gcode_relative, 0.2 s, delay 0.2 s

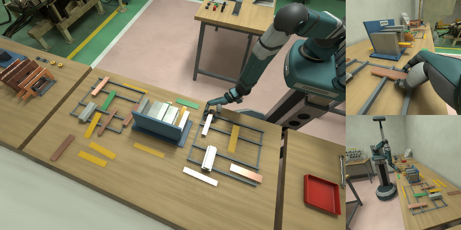R 432 402 21, 1 72 -70, 100 1 2, 11, tips 15 27 125, 15 63 126, 6 43 74. Base. Camera 444 898 842, 19 -46 -87, -93 -38 -1

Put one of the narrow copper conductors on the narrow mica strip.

G91 G1 X0.9 Y0.8 Z12.4 A0.0 B0.0 C0.0 S0.0
M100 (thumb) 0.0 1.1 -0.9
M100 (middle) 0.1 0.2 -2.5
